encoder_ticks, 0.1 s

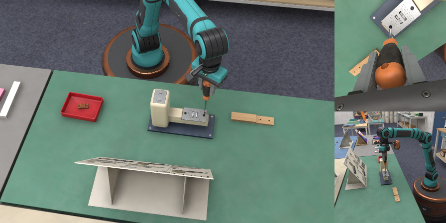R joints -28 17 62 0 100 -123, 725 360 250, 0 0 -100, -48 -88 -1, 33. Camera 1518 351 1295, -54 -9 -83, -14 99 -2
1725,2244,2757,2050,3185,649,33

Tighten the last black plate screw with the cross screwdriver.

1722,2245,2756,2045,3186,274,1
